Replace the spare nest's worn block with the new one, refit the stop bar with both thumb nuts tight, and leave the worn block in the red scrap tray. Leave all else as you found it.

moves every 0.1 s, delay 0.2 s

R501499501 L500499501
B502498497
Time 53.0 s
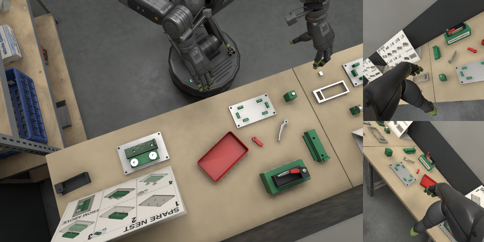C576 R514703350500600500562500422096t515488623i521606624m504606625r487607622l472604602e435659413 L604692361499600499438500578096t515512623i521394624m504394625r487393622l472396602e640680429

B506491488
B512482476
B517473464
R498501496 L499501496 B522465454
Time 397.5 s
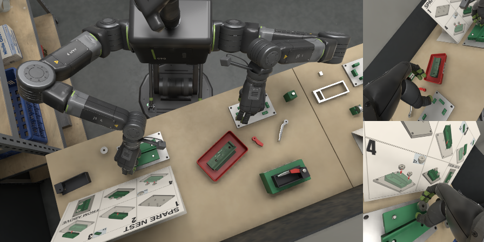C576 R453737273500600500456500410035t516523624i524572625m506573626r490541566l478539559e394662323 L548703315498600500510500600052t515487624i523420625m506419625r490459566l479461559e621683362

R499499501t499504500i500497501m500500499
Ri500501500m500501500
Rt500504500i500502500
Rt500504500
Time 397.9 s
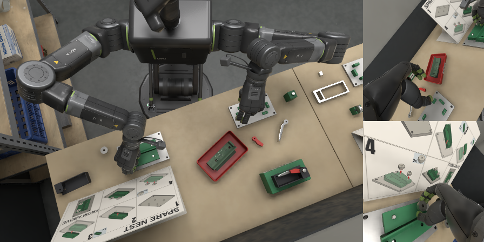C576 R453737273500600500456500410027t515528624i524569625m506569625r490541566l478539559e394663323 L548703315498600500510500600052t515487624i523420625m506419625r490459566l479461559e621683362

hold
Rt501506498i500496499m500496498
Rt502517494i499490498m499490497r500500497l501500498
Rt502520492i499489497m499489496
Rt502523491i498489497m500488496r500500497l501500497
Rt503524490i498489497m500488496r500500497
R499498501500501500500l500500498
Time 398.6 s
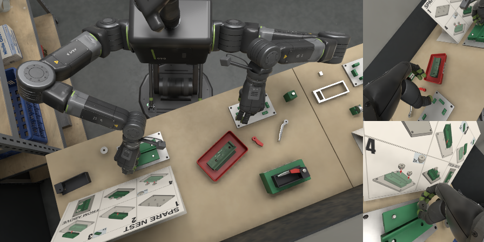C576 R453737273500600501456501410021t515532624i524568625m506568625r490541563l479539558e394663323 L548703315498600500510500600052t515487624i523420625m506419625r490459566l479461559e621683362

R499498501500504500500r500500497l500500498
R499498501500508500500l500501498
R499498501500514500500t503527489i498487497m500487495r500501497l500501498
R499498501500518500500t504530486i498485496m500485494l500501498
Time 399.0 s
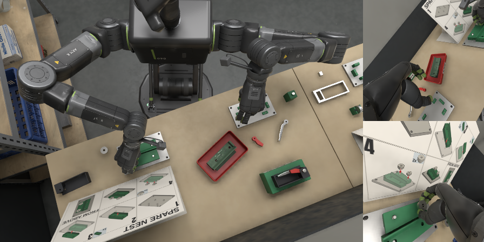C576 R453737273500600501453501412021t515533623i524568625m506568625r490540560l479539554e394662323 L548703315498600500510500600052t515487624i523420625m506419625r490459566l479461559e621683362

R499498501500519500500t506534484i497483495m500484493r500501498l500501498
R498498501500519500500r500501498
R498498501500516500500t509535483i497481494m500482493l500501499
R498499500500512500500t510535483r499501499
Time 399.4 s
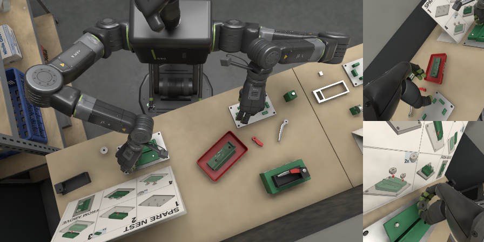C576 R453737272500600500434500425019t511533623i524568625m506568624r490541557l478541552e400662320 L548703315498600500510500600052t515487624i523420625m506419625r490459566l479461559e621683362

R498499501500507500500e508497499
R499499501
Rt513536483i496484495r500501500
hold
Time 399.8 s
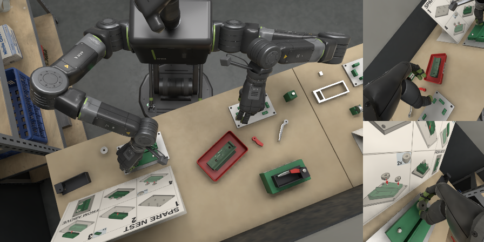C576 R453737272500600500424500436018t509533623i525566625m508567625r489542556l478542551e404662318 L548703315498600500510500600052t515487624i523420625m506419625r490459566l479461559e621683362

Rt514536482i497483494m498482493
R499499501500503500500
R499499501500507500500
R499499501500511500500
R499499501500516500500t515536482
